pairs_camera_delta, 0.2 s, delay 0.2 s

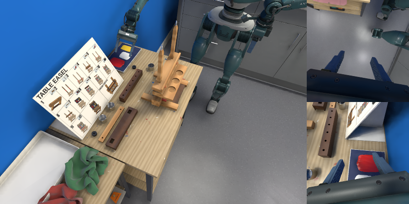R -178 -293 1196, -30 91 30, -95 -29 -7, 76. L 488 -280 1005, -2 58 82, 49 -71 51, 70. Base. Camera 921, 1 -57 -82

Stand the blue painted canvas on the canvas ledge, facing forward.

R: position x=-54 y=+52 z=+5 rotation rx=-4.9 ry=+14.5 rz=+4.1 | L: position x=+0 y=+0 z=+0 rotation rx=+0.0 ry=+0.1 rz=-0.1 | base forward=+0 left=+0 turn_left=+0.0
